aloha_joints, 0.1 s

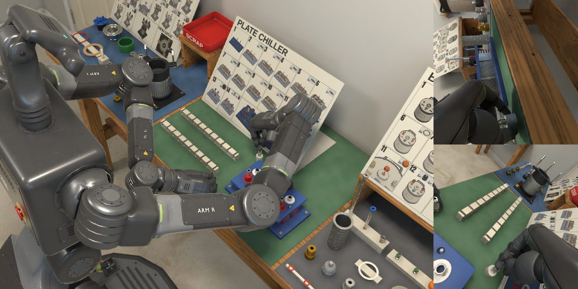R joints 70 20 -52 59 91 -89 -72, 558 -95 67, 0 1 -100, -22 98 1, 0, tips 15 60 116, 22 44 123, 5 41 120, -10 43 56, -22 42 51. L joints 74 2 -115 115 -1 -92 43, 378 -87 16, 74 28 -61, -39 92 -5, 7, tips 16 -31 125, 16 -62 126, 7 -44 68, -10 -42 61, -22 -41 54. Torso joints 249. Base. Camera -105 -747 1103, 41 53 -75, 79 -61 0
[1.294, 0.038, -2.014, 2.014, -0.024, -1.612, 0.754, 0.07, 0.016, -0.031, 0.125, 0.016, -0.062, 0.126, 0.007, -0.044, 0.068, -0.010, -0.042, 0.061, -0.022, -0.041, 0.054, 1.213, 0.347, -0.913, 1.029, 1.581, -1.550, -1.254, 0.00, 0.015, 0.060, 0.116, 0.022, 0.044, 0.123, 0.005, 0.041, 0.120, -0.010, 0.043, 0.056, -0.022, 0.042, 0.051, 0.249, 0.000, 0.000, 0.000]

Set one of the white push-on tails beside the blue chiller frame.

[1.290, 0.036, -2.017, 2.013, -0.027, -1.615, 0.756, 0.00, 0.016, -0.036, 0.123, 0.016, -0.057, 0.124, 0.007, -0.044, 0.067, -0.010, -0.042, 0.061, -0.022, -0.041, 0.054, 1.213, 0.347, -0.913, 1.029, 1.581, -1.550, -1.254, 0.00, 0.017, 0.060, 0.116, 0.021, 0.040, 0.121, 0.005, 0.041, 0.120, -0.010, 0.042, 0.056, -0.021, 0.041, 0.051, 0.249, 0.000, 0.000, 0.000]
